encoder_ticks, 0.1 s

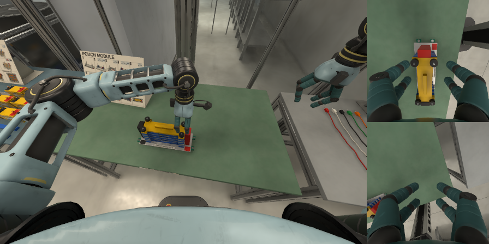R joints 84 75 -62 92 -91 112 -42, 450 -442 313, 0 0 -100, -53 -85 0, 33, tips 19 -25 131, 19 25 131, -19 25 131, -19 -24 131. L joints 87 18 -85 99 -93 94 -109, 420 -5 207, 0 0 -100, -99 17 -1, 69, tips 19 43 130, 19 -43 131, -19 -43 131, -19 43 131. Torso joints 781. Base. Head 0 54. Camera 127 -2 621, 58 0 -81, 0 -100 0
3004,2896,1340,3092,1011,3321,1576,33,19,-25,131,19,25,131,-19,25,131,-19,-24,131,3039,2250,1076,3173,995,3114,811,69,19,43,130,19,-43,131,-19,-43,131,-19,43,131,781,0,0,2048,2049,2667

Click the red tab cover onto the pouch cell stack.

3004,2897,1340,3093,1011,3321,1575,33,19,-24,131,19,24,131,-19,25,131,-19,-24,131,3060,2318,1102,3231,1030,3146,804,70,19,43,130,19,-43,131,-19,-43,131,-19,43,131,781,0,0,2048,2050,2667
